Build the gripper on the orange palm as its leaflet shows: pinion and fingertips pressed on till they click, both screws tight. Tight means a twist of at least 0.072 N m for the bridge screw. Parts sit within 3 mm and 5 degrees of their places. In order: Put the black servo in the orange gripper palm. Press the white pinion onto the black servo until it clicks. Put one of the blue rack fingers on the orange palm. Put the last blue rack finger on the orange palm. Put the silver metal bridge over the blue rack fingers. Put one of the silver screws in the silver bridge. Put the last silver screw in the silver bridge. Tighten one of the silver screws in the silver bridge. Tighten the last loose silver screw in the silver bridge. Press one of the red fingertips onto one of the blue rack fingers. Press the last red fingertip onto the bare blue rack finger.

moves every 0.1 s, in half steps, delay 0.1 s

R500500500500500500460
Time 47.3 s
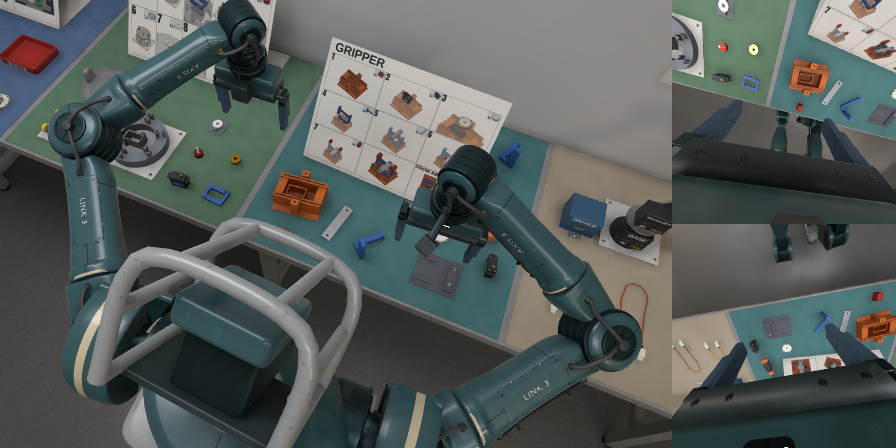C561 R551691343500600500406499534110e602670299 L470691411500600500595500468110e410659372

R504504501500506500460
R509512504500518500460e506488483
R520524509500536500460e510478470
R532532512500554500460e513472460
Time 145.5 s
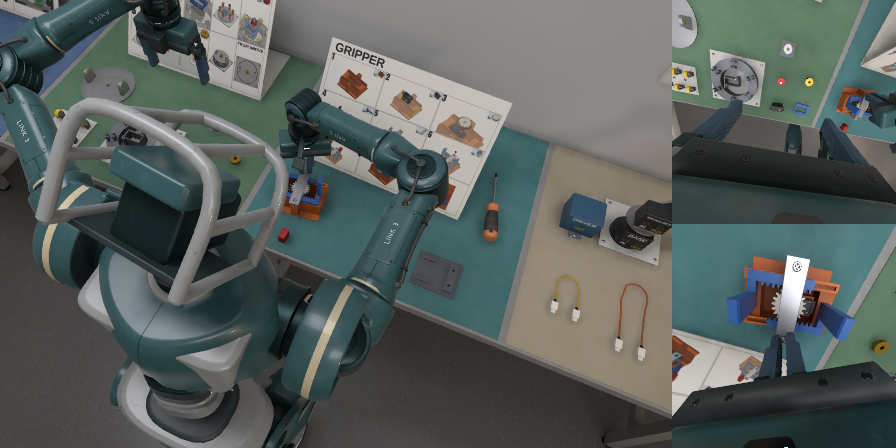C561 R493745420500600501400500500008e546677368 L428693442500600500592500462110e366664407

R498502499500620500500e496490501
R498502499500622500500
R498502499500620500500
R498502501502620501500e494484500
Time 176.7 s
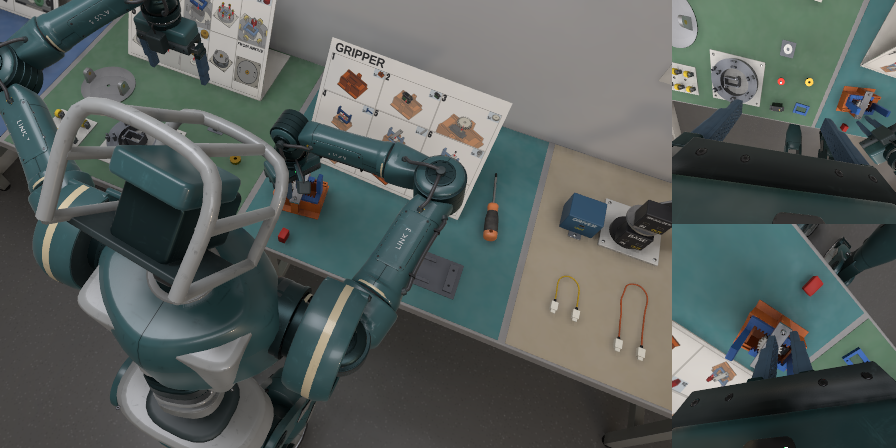C561 R488741400500600500416500445019e553676364 L428694442500600500592500462110e366664407

hold
hold
hold
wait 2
R500504500
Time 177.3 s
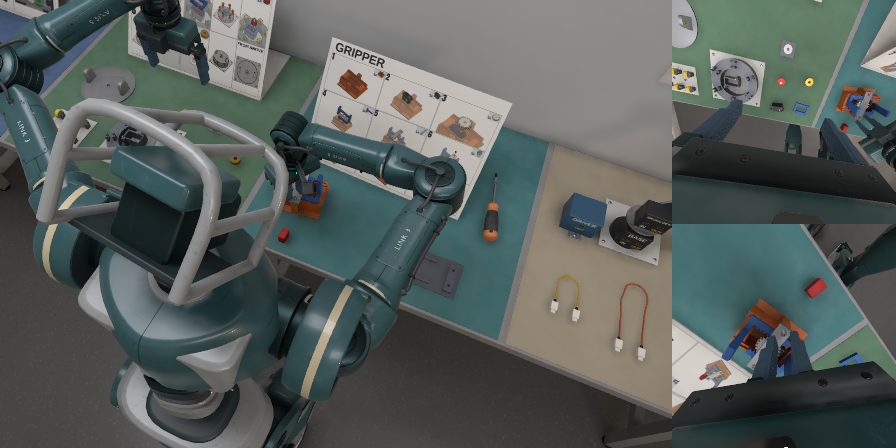C561 R488741400500600500419500442019e553676364 L428693442500600500592500462110e366664407

R501510498
R502516499
R502518499
R502516501
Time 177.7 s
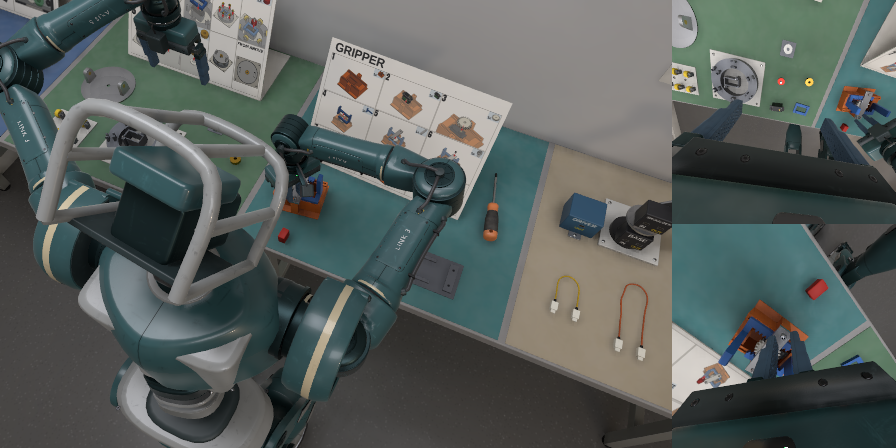C561 R488744400500600500419500442019e553677364 L428693442500600500592500462110e366664407

R500510500
hold
R498502499500500500482
hold
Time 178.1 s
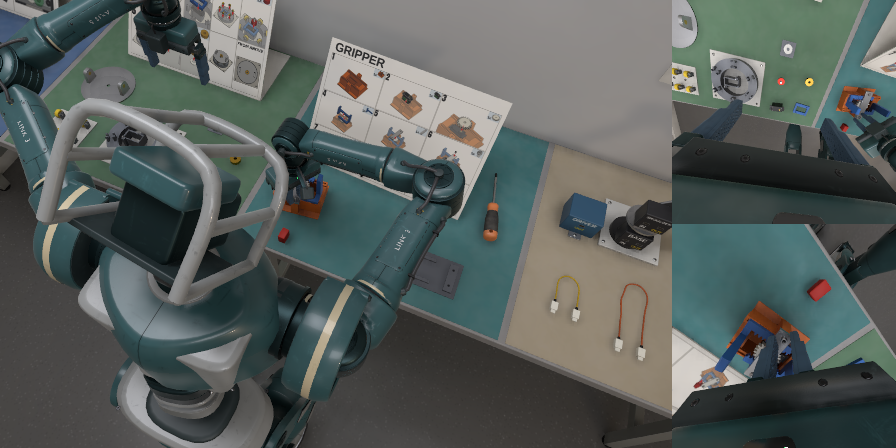C561 R488746400500600500419500442019e553679364 L428693442500600500592500462110e366664407

R500500500
hold
R500500500500508500500
R500500500500546500500
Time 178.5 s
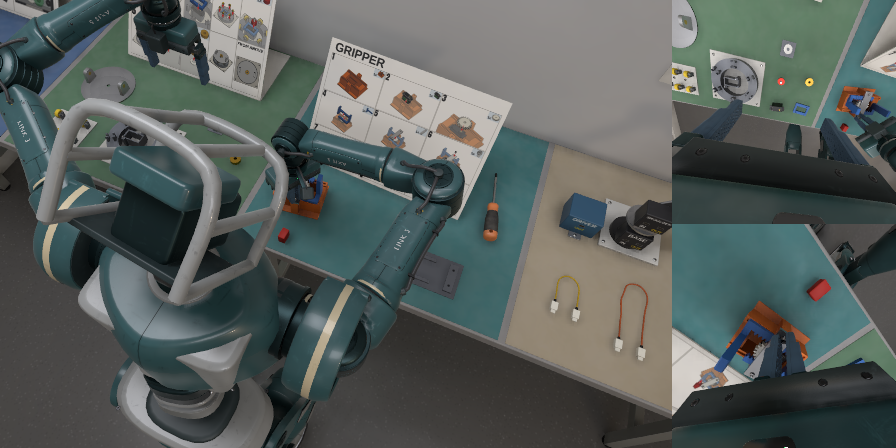C561 R488746400500600500418500443008e553679364 L428693442500600500592500462110e366664407

R500500500500590500500
R500502500500610500500
R500502500500616500500e500494500
R500502500500616500500
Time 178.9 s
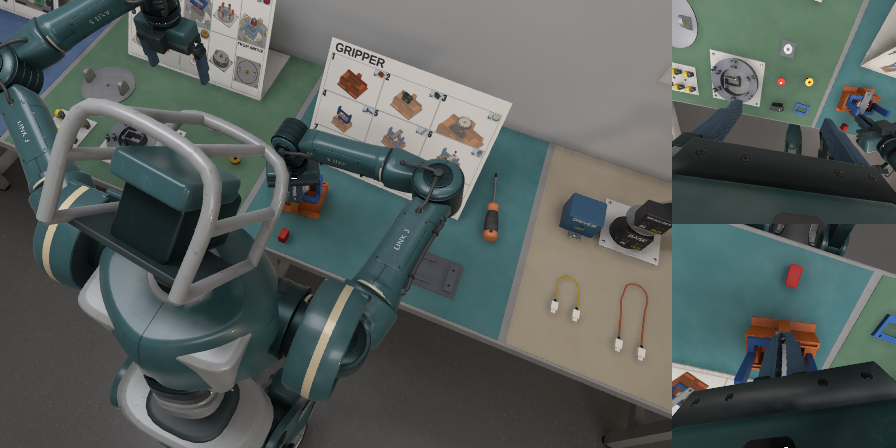C561 R488746400500600500400500503008e553678364 L428693442500600500592500462110e366664407

R500502500500616500500
R500502500500616500500e498490499
R500502500500616500500
R500502500500614500500
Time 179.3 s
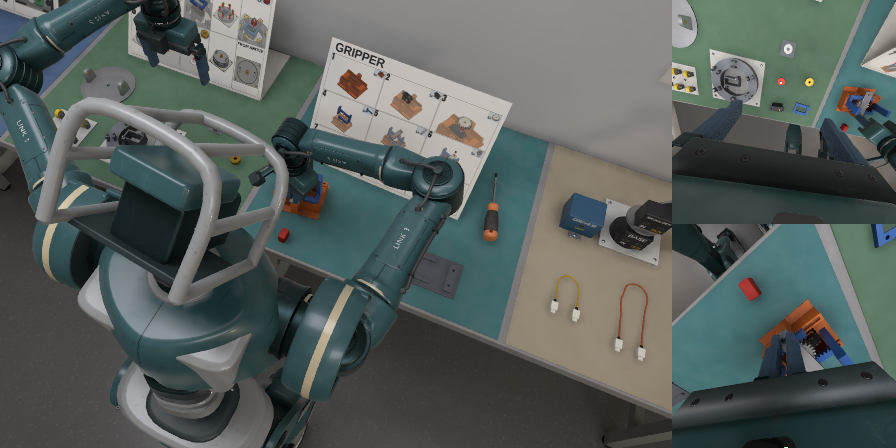C561 R488746400500600500436500577008e552677364 L428694442500600500592500462110e366664407

R500502500500614500500
R500502500500614500500
R500502500500616500500e498488499
R500502500500618500500
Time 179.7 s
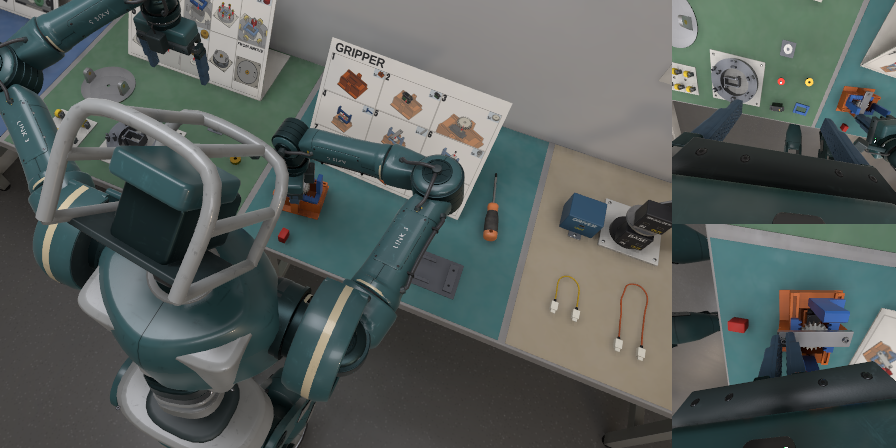C561 R488746400500600500515500599008e552676364 L428693442500600500592500462110e366664407

R500502500501616498500
R500502500501616498500
R500502500500616500500
R500502500500616500500e496484499
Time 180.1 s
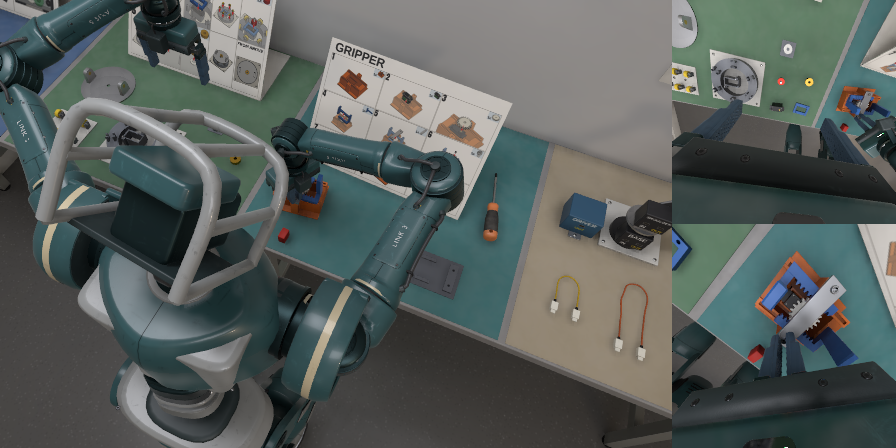C561 R488746400500600500584500554008e551673364 L428693442500600500592500462110e366664407

R500502500500616500500
R500502500501616498500
R500502500501614498500
R500502500500616500500
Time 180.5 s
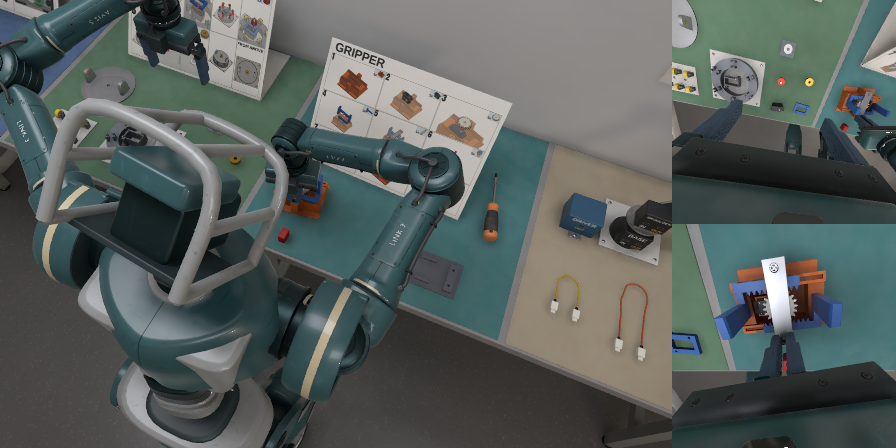C561 R488746400500600500596500472008e551670364 L428693442500600500592500462110e366664407

R500502500500616500500
R500502500500616500500
R500502500500616500500e492482500
R500502500500616500500
